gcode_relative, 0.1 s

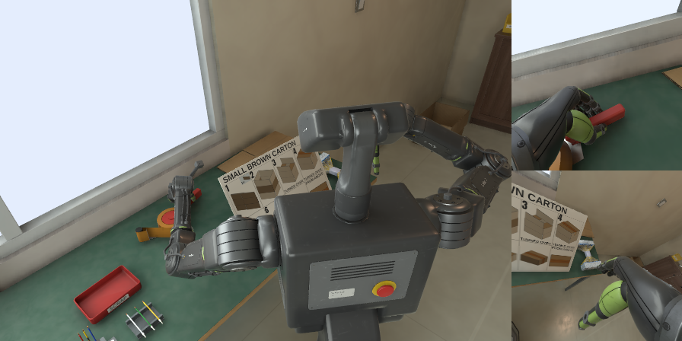R 409 -196 294, 0 0 -100, 100 0 0, 96, tips 15 -12 123, 21 106 124, 4 106 125, -13 107 122, -28 104 102. L 640 414 38, 32 -28 -91, -67 -74 -1, 16, tips 17 -29 124, 22 -61 126, 4 -60 125, -12 -59 122, -28 -59 109. Base. Camera -484 206 942, 81 -4 -58, -10 -99 -6

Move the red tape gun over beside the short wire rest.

T2 G91 G1 X-13.0 Y-3.3 Z-0.1 A-0.1 B0.2 C-4.1 S1.3
T2 M100 (thumb) -1.2 -0.1 0.6
T2 M100 (ring) -0.5 1.0 -0.4
